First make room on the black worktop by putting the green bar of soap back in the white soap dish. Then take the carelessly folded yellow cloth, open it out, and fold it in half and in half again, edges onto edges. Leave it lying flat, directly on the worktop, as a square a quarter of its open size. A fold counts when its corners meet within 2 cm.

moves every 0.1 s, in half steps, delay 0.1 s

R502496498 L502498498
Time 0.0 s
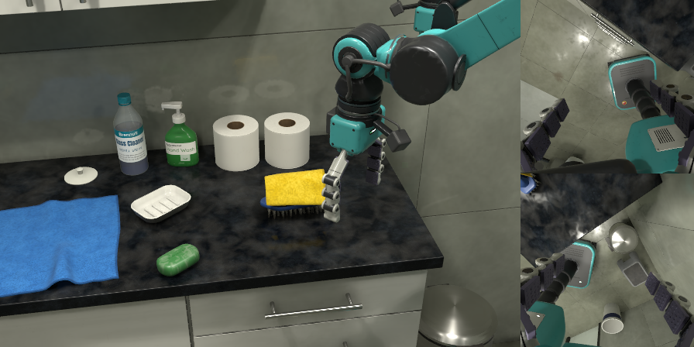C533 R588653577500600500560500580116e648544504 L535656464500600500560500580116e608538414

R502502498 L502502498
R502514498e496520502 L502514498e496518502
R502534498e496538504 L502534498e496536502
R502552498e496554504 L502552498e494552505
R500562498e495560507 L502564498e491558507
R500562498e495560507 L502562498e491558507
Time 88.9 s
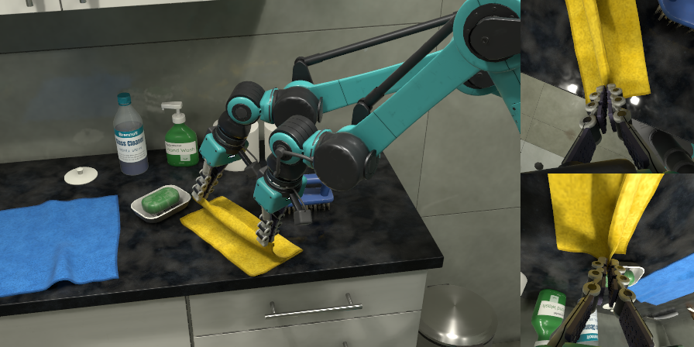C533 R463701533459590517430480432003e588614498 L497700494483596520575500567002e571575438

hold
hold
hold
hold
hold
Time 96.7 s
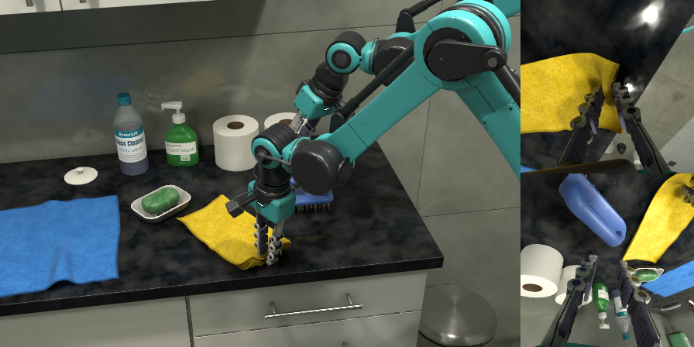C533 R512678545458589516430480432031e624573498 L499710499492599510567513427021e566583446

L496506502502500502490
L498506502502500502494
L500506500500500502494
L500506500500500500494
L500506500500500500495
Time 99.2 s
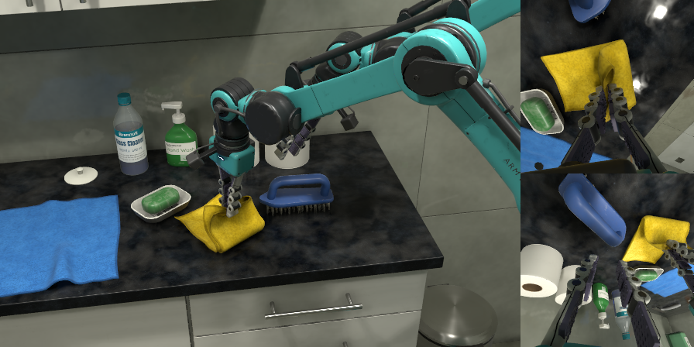C533 R512678545458589516430480432031e624572498 L477697522492599510567513427005e558597455

L447532564
L461526547
L477516527
hold
hold
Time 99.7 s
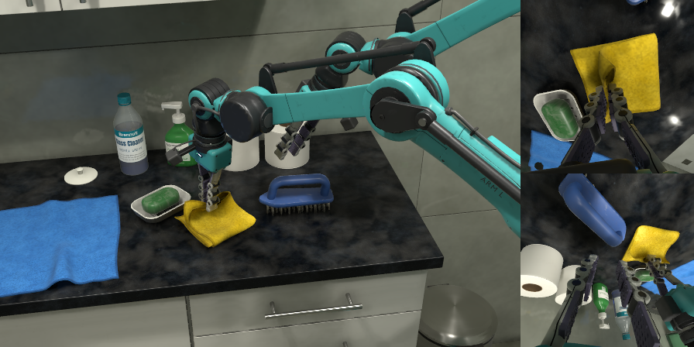C533 R512678545458589516430480432031e624572498 L468703533491599510567513427005e553611461

hold
hold
L500500502
L497504506
L493510511500502500500
L490516515
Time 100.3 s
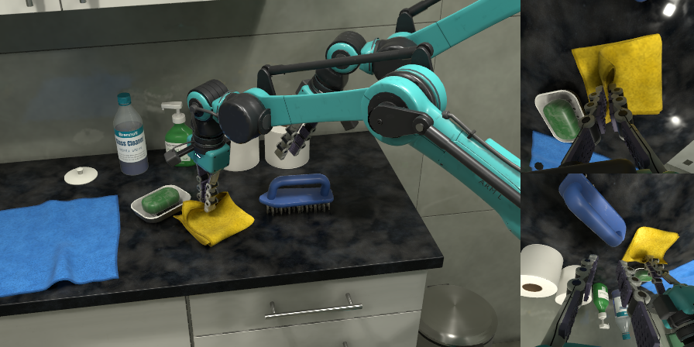C533 R512678545458589516430480432031e624572498 L467704534491599510567514427005e552613461

L490516515
L491514513500502502500
L497508508
L500502504500502500526
L502496502
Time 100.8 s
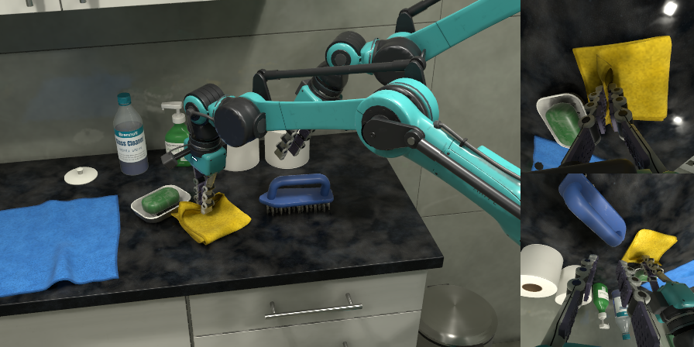C533 R512678545458589516430480432031e624572498 L465707536491599511566514426005e551618463

L502494500
L500492500
L500490500
L493488509
L488484515
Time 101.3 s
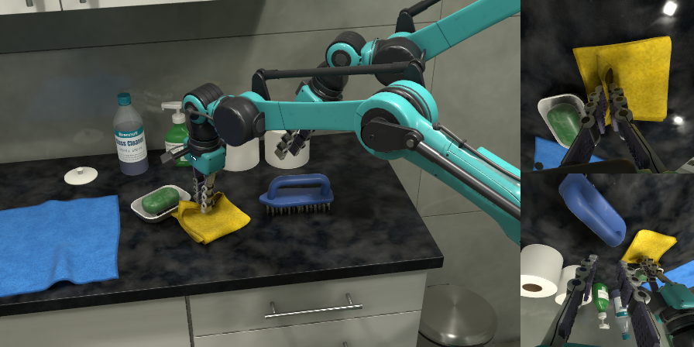C533 R512678545458589516430480432031e624572498 L465706537491599510565514426017e550619463

L486464518
L488446515
L495448509
hold
hold
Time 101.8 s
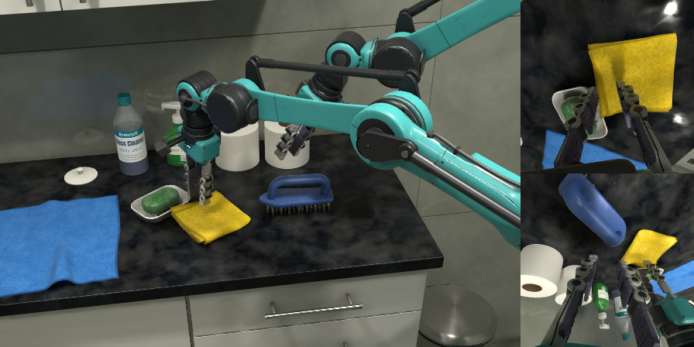C533 R512678545458589516430480432031e624572498 L462700539492599510566513426031e550623464

L502492500
hold
hold
L513502486496500498509
L523508473491500495524
L535518458485500490500
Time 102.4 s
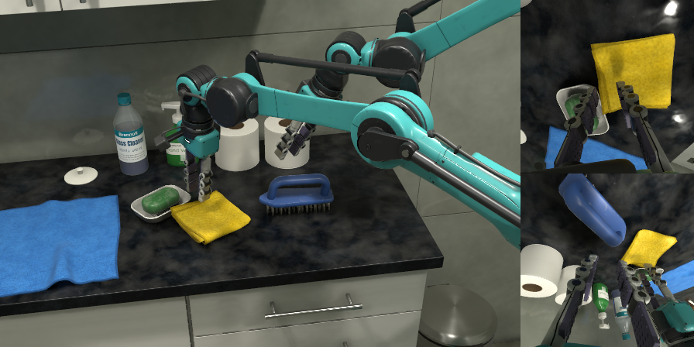C533 R512678545458589516430480432031e624572498 L463699539492599510566513426031e550622464

L542526449482500486525
L537536457485500488500
L525542471
L514540484
L507532493
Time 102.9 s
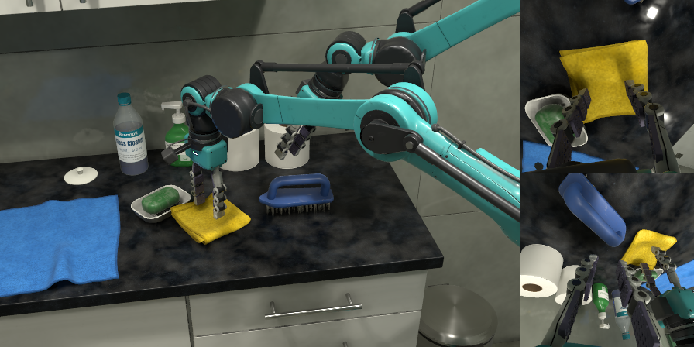C533 R512678545458589516430480432031e624572498 L469706532499600501566502425056e550620463

hold
L504508498
L507502493
L513500486
L520500478
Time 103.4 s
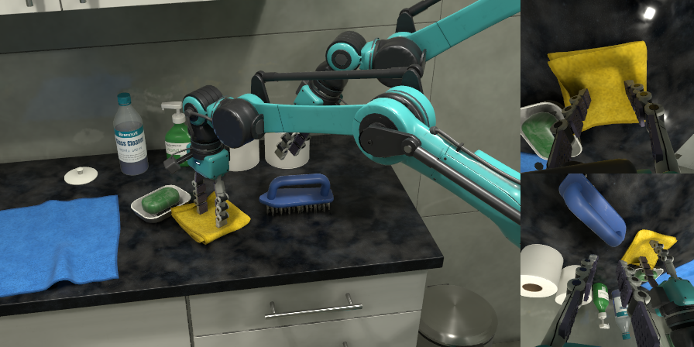C533 R512678545458589516430480432031e624572498 L470709531499600500566501425056e550620463

L525500473
L527500471
L523498475
L516500482
L509498489
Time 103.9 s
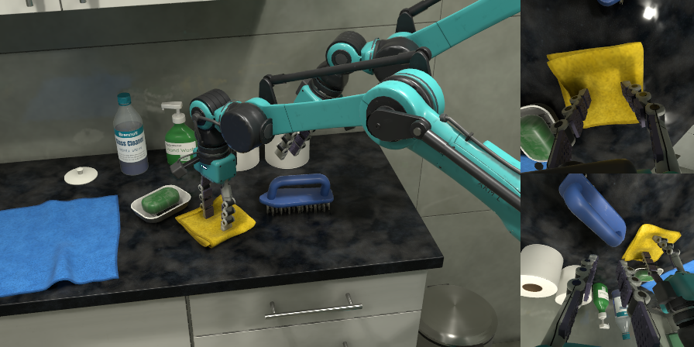C533 R512678545458589516430480432031e624572498 L474709526499600501566501425055e552612461

L506488495
L502474496
L497446494500500500500
L490418487504500504500
L479390478509500507500
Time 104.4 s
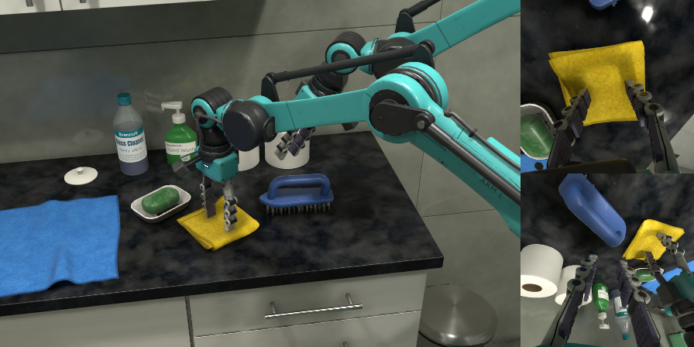C533 R512678545458589516430480432031e624572498 L474705525499600500566501425056e553608460

L470378469511500511500
L468388469511500511500
L473412475509500509500
L484444484
hold
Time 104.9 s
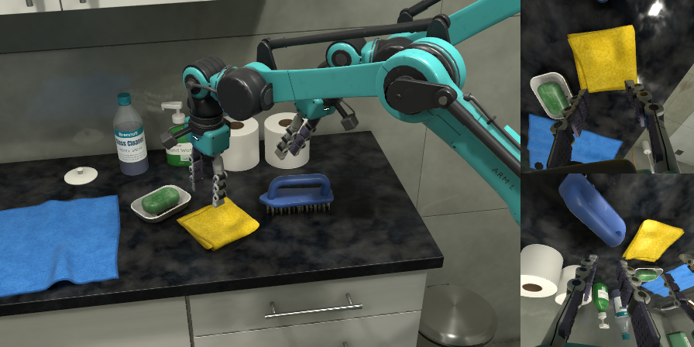C533 R512678544458589516430480432031e624572498 L469685521493600507566510425056e556597453

hold
hold
L502496500
hold
R504496498500500500508 L504496498500500500504
R510494497 L515488490
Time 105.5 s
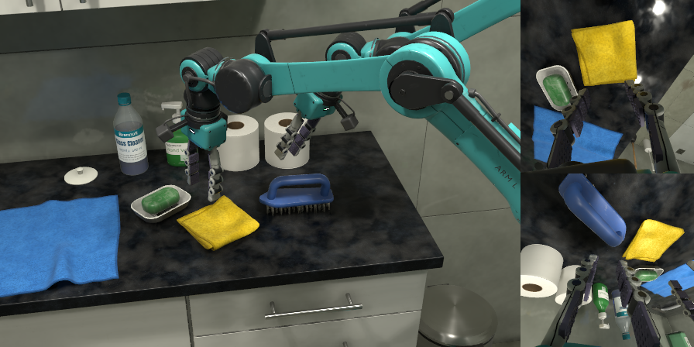C533 R512678545458589516430480432031e624572498 L468683520492599507566511425056e557596452

R517490492500500500526 L532478476500500500513
R531482486 L559460455
R542474481500500502527 L585444436500500500510
R550470478 L602434422
R554470478500500500516 L606432420500500500505
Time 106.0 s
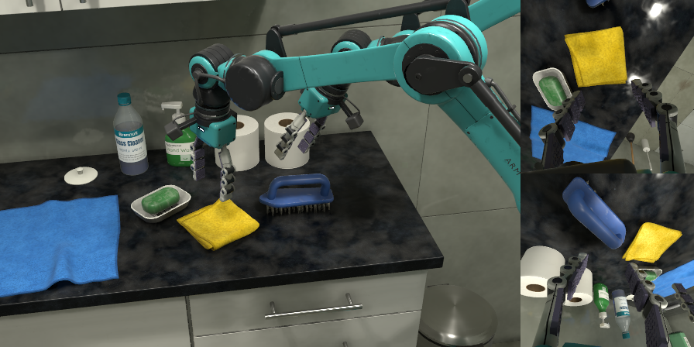C533 R516676543458589516430480432077e629569496 L477678513492599508566511425080e566582445

R546474483 L591442429
R535480486 L570456446
L543472467
L522484483
R504496498
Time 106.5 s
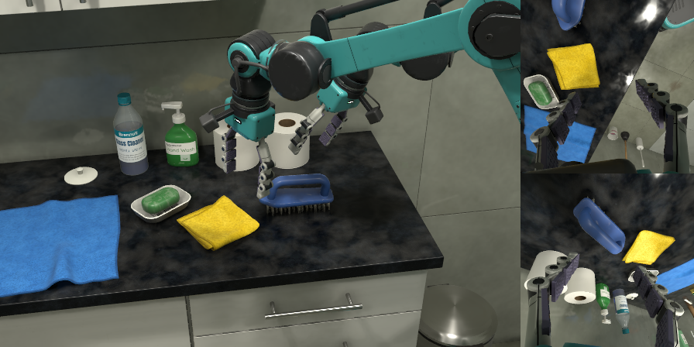C533 R523672540458589516430480432085e635566494 L491668502492599508566511425085e577571437

hold
R504496500
hold
hold
hold
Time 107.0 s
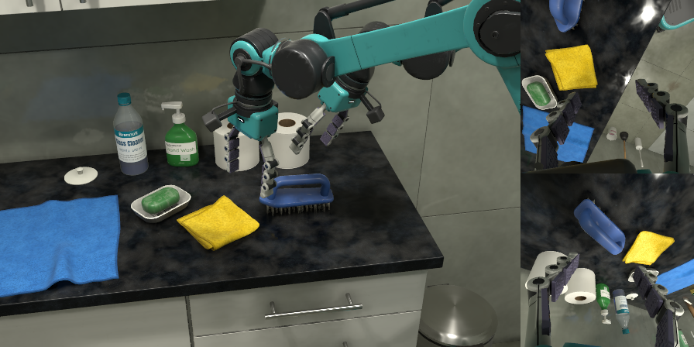C533 R524672540458589516430480432085e635566494 L492668502492599508566511425085e578571436

hold
hold
hold
hold
hold
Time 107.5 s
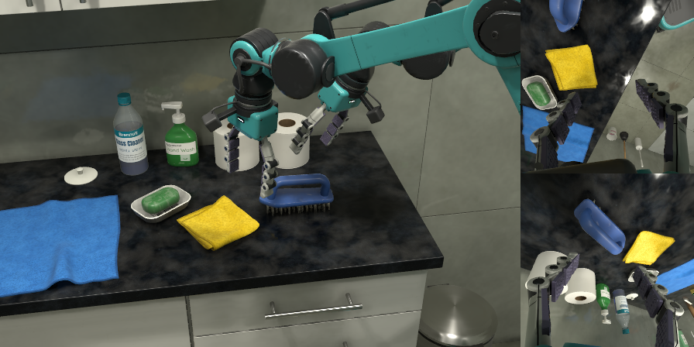C533 R524672540458589516430480432085e635566494 L492668502492599508566511425085e578571436

hold
hold
hold
hold
hold
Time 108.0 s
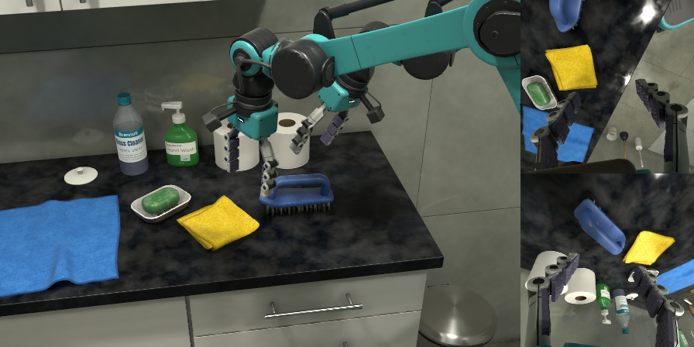C533 R524672540458589516430480432085e635566494 L492668502492599508566511425085e578571436

done
